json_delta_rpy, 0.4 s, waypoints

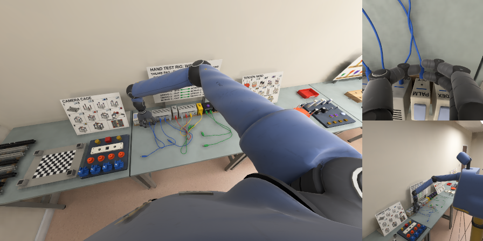R 775 122 38, 1 -7 -100, 3 100 -7, 2, tips 0 -15 159, 15 6 161, -15 12 160. Base. Head -12 52. Camera 133 -18 877, 60 -13 -79, -21 -98 0

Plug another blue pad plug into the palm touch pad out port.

{"arm": {"position": {"x": 2.8, "y": -0.5, "z": 0.7}, "rotation": {"roll": 0.0, "pitch": -0.1, "yaw": 0.0}, "grip": 0.00, "thumb": {"thumb_x": 0.0, "thumb_y": 10.9, "thumb_z": -6.3}, "index": {"index_x": 0.0, "index_y": -10.0, "index_z": -5.6}, "middle": {"middle_x": 0.0, "middle_y": -7.5, "middle_z": -3.9}}, "base": {"forward": 0.0, "left": 0.1, "turn_left": 0.0}}
